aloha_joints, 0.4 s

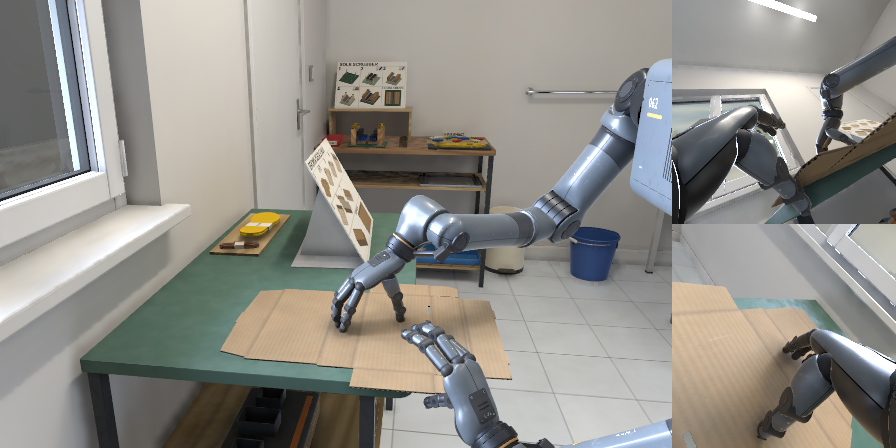R joints 24 12 -40 90 11 -63 23, 595 3 16, 4 1 -100, 90 43 4, 96, tips 17 -14 121, 29 106 123, 6 107 124, -18 107 121. L joints 5 50 -56 80 32 71 10, 490 196 44, 68 -72 -17, -12 13 -99, 96, tips 17 13 121, 29 -106 123, 6 -107 125, -18 -107 121. Torso joints 631. Base. Camera 514 919 489, 15 -94 -29, -99 -16 -1
[0.093, 0.875, -0.970, 1.405, 0.552, 1.234, 0.172, 1.00, 0.017, 0.013, 0.121, 0.029, -0.106, 0.123, 0.006, -0.107, 0.125, -0.018, -0.107, 0.121, 0.427, 0.218, -0.695, 1.566, 0.188, -1.093, 0.404, 1.00, 0.017, -0.014, 0.121, 0.029, 0.106, 0.123, 0.006, 0.107, 0.124, -0.018, 0.107, 0.121, 0.631, 0.000, 0.000, 0.000]

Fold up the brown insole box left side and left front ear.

[-0.036, 0.697, -0.683, 1.329, 0.242, 1.182, 0.358, 1.00, 0.018, 0.012, 0.123, 0.029, -0.106, 0.123, 0.006, -0.107, 0.125, -0.018, -0.107, 0.121, 0.419, 0.215, -0.699, 1.545, 0.181, -1.068, 0.410, 0.93, 0.019, -0.007, 0.123, 0.029, 0.106, 0.124, 0.006, 0.106, 0.125, -0.018, 0.107, 0.121, 0.630, 0.000, 0.000, -0.001]
